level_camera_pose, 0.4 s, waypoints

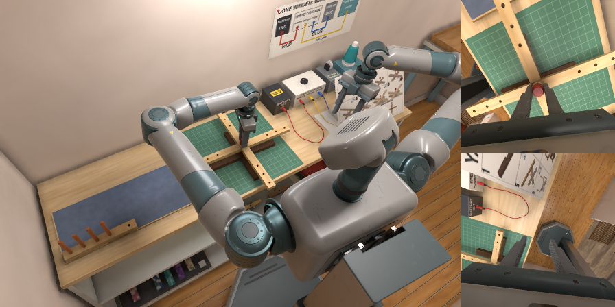R 450 852 832, -11 99 -9, 64 0 -77, 60. L 77 1003 823, 0 100 0, -25 0 97, 30. Base. Camera 1101, 2 80 60, 100 -3 0
R613713458489599491564500423060 L519751456500600500475500597030 B500500500

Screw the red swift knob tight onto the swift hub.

R612713458 L520751456500600500540500592028
